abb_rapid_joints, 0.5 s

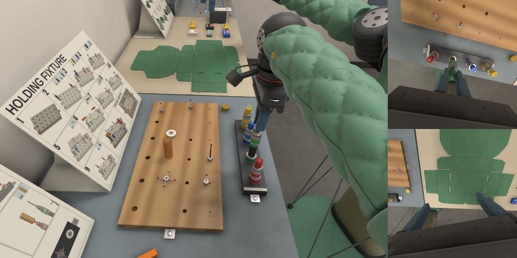R joints 53 90 -26 115 -78 115 -152, 528 -612 273, 0 0 -100, 0 -100 0, 110. L joints 99 27 -86 124 100 -92 83, 541 -52 143, 0 0 -100, -26 -97 0, 17. Torso joints 580. Base. Camera 798 336 516, -17 -72 -67, -98 22 1
T_ROB_R: MoveAbsJ [53.4,89.8,-25.8,114.8,-77.9,114.8,-152.5], vmax, fine, tool0;
T_ROB_R: g_MoveTo 110.0;
T_ROB_L: MoveAbsJ [98.7,26.6,-86.3,124.0,100.3,-91.9,82.7], vmax, fine, tool0;
T_ROB_L: g_MoveTo 16.7;
Set_torso [579.9];
Set_base [0.0,0.0,0.0];

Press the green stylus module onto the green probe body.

T_ROB_L: MoveAbsJ [98.7,26.5,-86.7,124.0,100.0,-91.6,82.8], vmax, fine, tool0;
T_ROB_L: g_MoveTo 0.0;
